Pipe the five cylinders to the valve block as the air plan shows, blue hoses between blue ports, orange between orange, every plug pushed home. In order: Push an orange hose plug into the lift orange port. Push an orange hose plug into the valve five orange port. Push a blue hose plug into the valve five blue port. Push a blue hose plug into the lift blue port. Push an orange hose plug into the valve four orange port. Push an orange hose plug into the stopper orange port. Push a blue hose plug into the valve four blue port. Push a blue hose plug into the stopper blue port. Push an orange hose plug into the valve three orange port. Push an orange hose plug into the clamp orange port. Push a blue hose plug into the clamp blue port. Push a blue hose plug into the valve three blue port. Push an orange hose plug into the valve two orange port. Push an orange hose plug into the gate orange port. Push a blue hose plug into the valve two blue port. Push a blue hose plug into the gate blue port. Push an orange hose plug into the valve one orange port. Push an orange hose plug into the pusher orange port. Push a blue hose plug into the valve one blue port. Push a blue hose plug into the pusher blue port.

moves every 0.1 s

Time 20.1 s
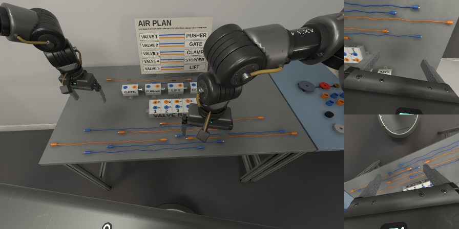C554 R525614313500600500401500513110e583535321 L414625360500600500401500513110e385519319

R500500500500500500460
R505495501500502501460e508493497
R512487501500505503460e521483492
R526487504499514509460e549476481
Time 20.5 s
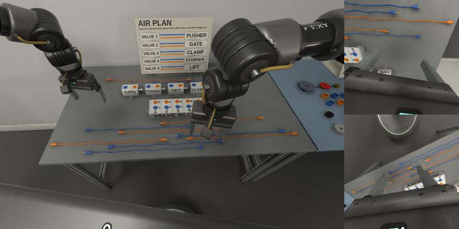C554 R528611313497600500402497518071e587532319 L414625360500600500401500513110e386519318

R541495505499524516460e579482467
R553505507499532520460e595505456
R559511508499536520472
R560516510499537518500
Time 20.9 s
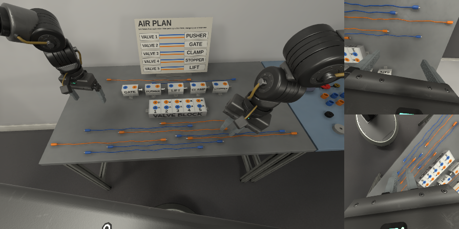C554 R548614317473596505422475557022e620532304 L414625360500600500401500513110e385519319

R560518511500537515500
R559518511501536512500
R560519511502537511500
R562520511502538509500
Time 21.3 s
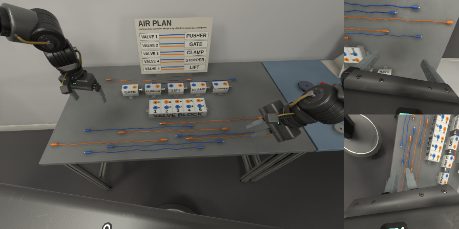C554 R572621321464590523465464586022e647547278 L414625360500600500401500513110e385519319

R563520511502538508500
R558518511503536506500
R551516509503533503500
R538512507503526501500
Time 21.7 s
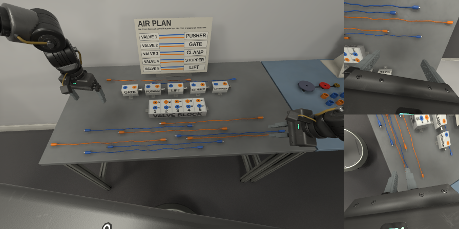C554 R592628325471587540507460592022e656554257 L414625360500600500401500513110e385519319

R525508505502516501500
R515505503501508500500
hold
hold
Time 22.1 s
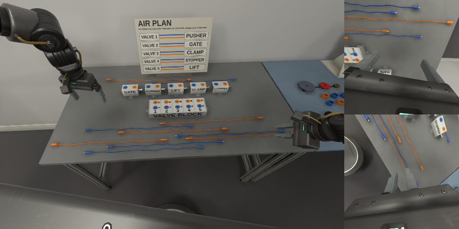C554 R599630327477586545521459589022e657555252 L414625360500600500401500513110e385519319

hold
hold
hold
B501500500
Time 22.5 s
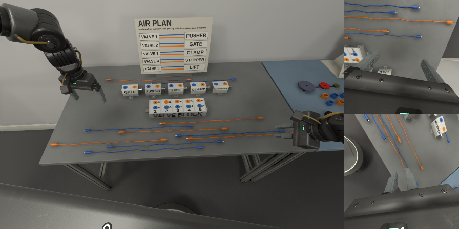C554 R599630327477586545521459589022e657555253 L414625360500600500401500513110e385519319

B507500498
B519500494
B532500490
B544499486
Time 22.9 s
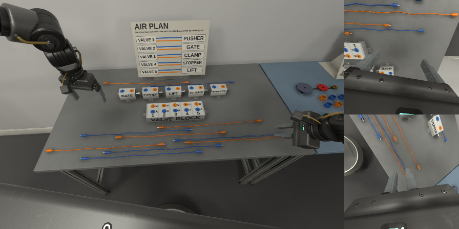C554 R599630327477586546521458589022e657555253 L414625361500600500401500513110e385519318

B554499483
B562499482
B566499482
B567499479
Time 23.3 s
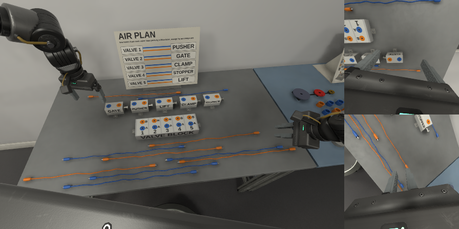C554 R599630326477586545521459589022e657555250 L414625360500600500401500513110e384519314

B567499479
L501499500 B564499481
R501500500 B557499482
L500499498 B548499485
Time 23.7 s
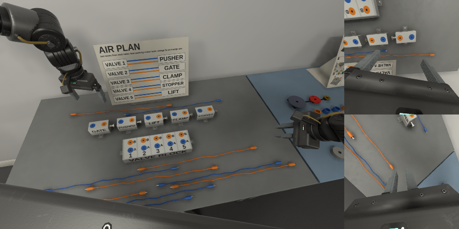C554 R599630326477586545521459589022e657555250 L414625360500600500401500513110e384519314

B537499489
B525500493
B512500498
B503500508
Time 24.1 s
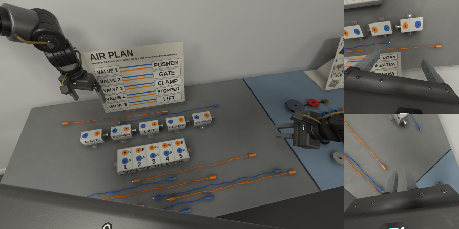C554 R599630326477586545521459589022e657555251 L414625360500600499401500513110e385519318

B499500523
R498499499 L498499498 B499500542
B500500557
R497500503 L497502501 B500500567
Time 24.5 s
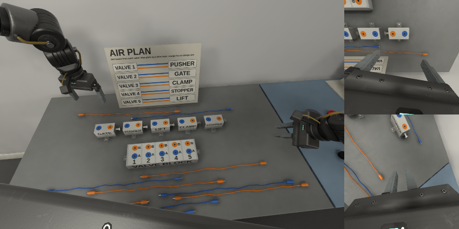C554 R599630327477586545521459589022e658555249 L414625360500600500401500513110e387519322

B500500569
B500500566
L500498498 B500500557
B500500543
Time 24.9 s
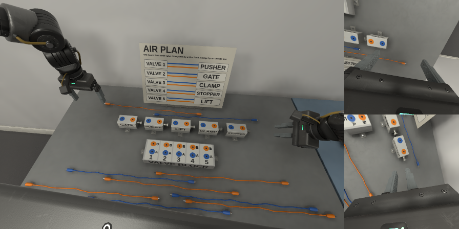C554 R599630327477586545521459589022e658555251 L414625360500600500401500513110e387519320

L502499500 B500500524
R502501500 L503500501
R503501499 L503500502
hold
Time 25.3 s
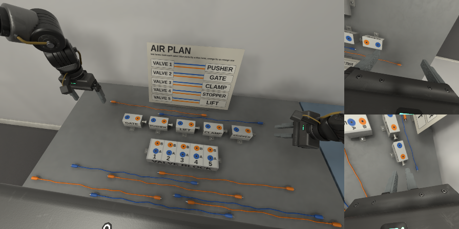C554 R599630327477586545521459589022e657555253 L414625360500600500401500513110e385519318

hold
L499500499
hold
hold
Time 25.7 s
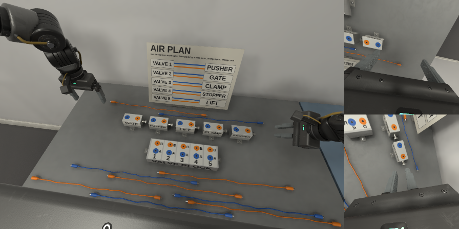C554 R599630327477586545521459589022e658555252 L414625360500600500401500513110e385519319

R500500500
hold
hold
hold
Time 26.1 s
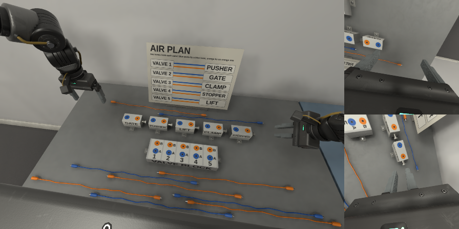C554 R599630327477586545521459589022e657555253 L414625360500600500401500513110e385519319

L499500500
L498499501501501500500
L495497502502502499500
L491495504503503499500
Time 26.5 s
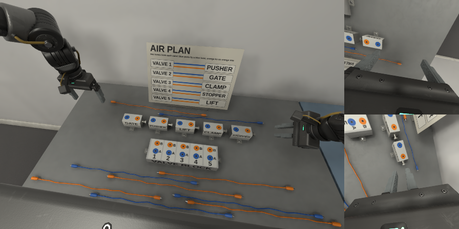C554 R599630327477586545521459589022e657555253 L413624361501600502401501515110e384519318

L486493505504504498500
L481491507506505498500
L478490508507507498500
L475488508509508498500
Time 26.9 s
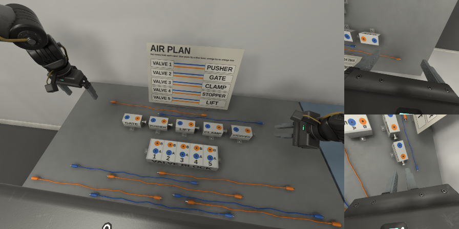C554 R599630327477586545521459589022e657555253 L405621364504599509403502523110e378518312

L472487508510510498500
L470487507512511498500
L468488507513512499500
L466489506514512499500
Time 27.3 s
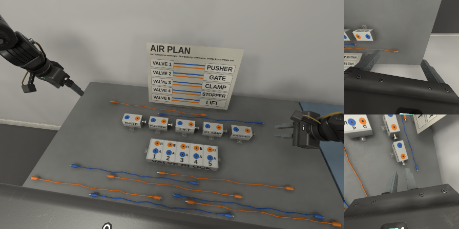C554 R599630327477586545521459589022e657555253 L393616367509596525407499538110e366519301

L466490506515513500500
L468492504517514501500
L470495504518515502500
L473498503519515503500
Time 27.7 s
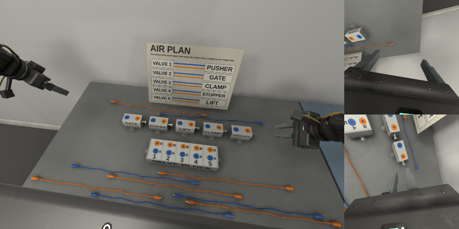C554 R599630327477586545521459589022e657555253 L381613369515589544417487554110e354527285

L476501503520515504500
L482505503520515505500
L489509506521515507500
L497511508521515508500
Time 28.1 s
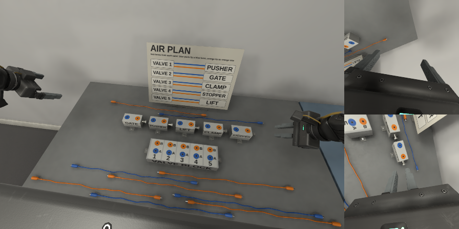C554 R599630327477586545521459589022e658555253 L374615370520575563431465563110e345546269

L506513511522515510500e496563475
L515513514522515511500e503571482
L526513519522514511500e511576490
L536510523522514512500e519576498
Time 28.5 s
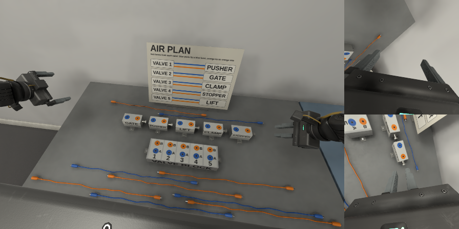C554 R599630327477586545521459589022e658555253 L381620376524557579451437561110e346572262

L545507527522513513500e526573506
L553502530522512514500e533569514
L557497534522510515500e539563522
L556494538520506517500e545557529
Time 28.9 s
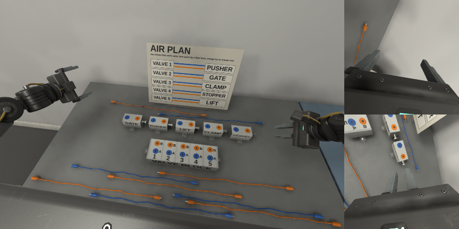C554 R599630327477586545521459589022e657555253 L402621389528537588475414544110e358599267

L547495543516501520500e549549536
L531501547508493524500e552538542
L512511547499487526500e551527545
L496520540491483526500e546515543
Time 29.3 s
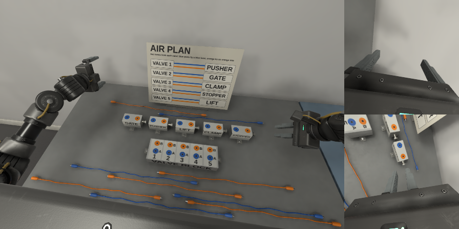C554 R599630327477586545521459589022e657555253 L413622408508536593500407536110e378615284

L485527529484482524500e539507539
L481529516480482521500e534500535
L480528507477483519500e531497533
L483525499475485518500e528493531
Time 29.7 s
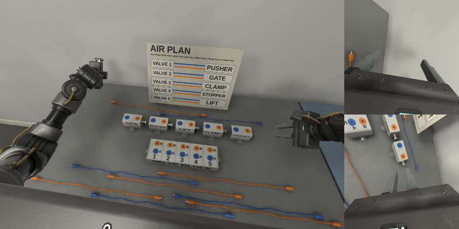C554 R599630327477586545521459589022e657555253 L407633414476557578515422562110e392616299

L487521493474487516500e527492530
L492516489474489514500e525489527
L497512486475491512500e524488525
L501508484475493511500e523487524
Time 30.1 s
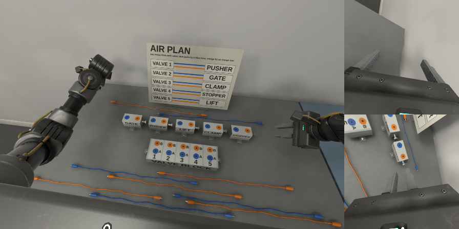C554 R599630327477586545521459589022e657555253 L406638410455573551517451585110e403613310

L505505483476495509500e523488522
L507501483477496508500
L509498484479498506500
L510496486482499505500
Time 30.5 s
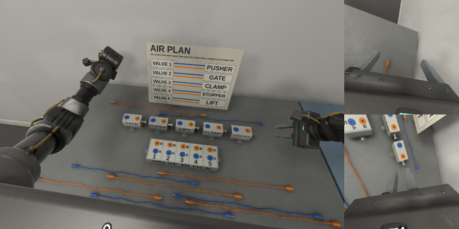C554 R599630327477586545521459589022e657555253 L410638404446580526518480596110e411608318

L511496488484500503500
L510496490487500502500
L508496491490500501500
L505496494493500501500
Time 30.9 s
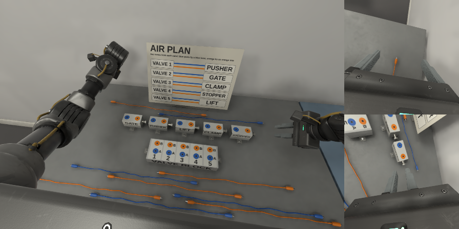C554 R599630327477586545521459589022e657555253 L414637401444582513518497598110e417605322

L503498496495500501500
hold
hold
hold
R500502500 L500502500
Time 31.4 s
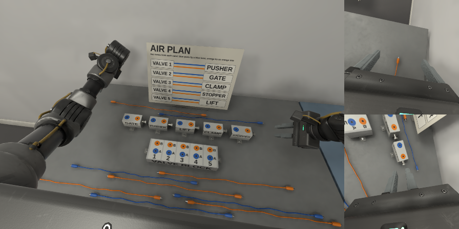C554 R599630327477586545521459589022e657555253 L414636400443582510518500598110e418604323

R500508500e500509500 L500508500e500509500
R500516500e500516500 L500515500e500516500
R500518499e500519500 L500518500e500520500
R500512500e500512500 L500512501e500513500
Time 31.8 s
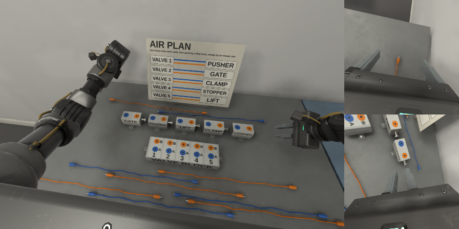C554 R599630326477586545521459589022e657554252 L414636400443582510518500598110e418603323

hold
hold
hold
hold
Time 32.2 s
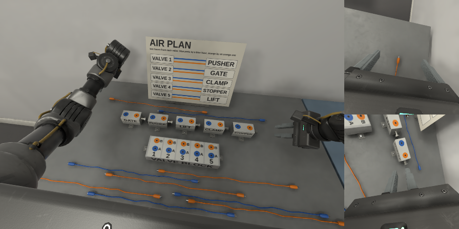C554 R599630327477586545521459589022e657555253 L414636400443582510518500598110e418604323

hold
L503509499500500500460
L507519498500500500460
L512532497500500500460
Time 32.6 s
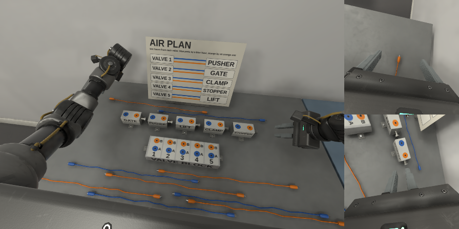C554 R599630326477586545521459589022e657555253 L416641400443582510518500598096e419605322

L515539498501499500460
L516541497500499500460
L514536497500500499460
L510526498500501499462
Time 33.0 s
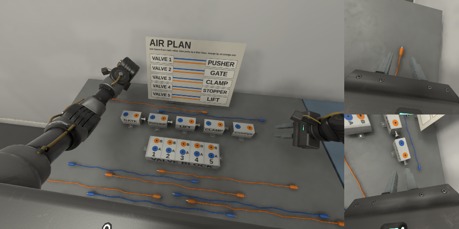C554 R599630326477586545521459589022e657555252 L421654399443582510517500599045e424608321

L507517498
L503508499
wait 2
L500500500
hold
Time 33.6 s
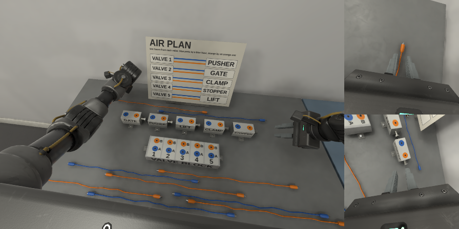C554 R599630326477586545521459589022e657555253 L423659399444582510518500598022e426609320

L496501501
L488503502
L481506503500499500500
L479509504
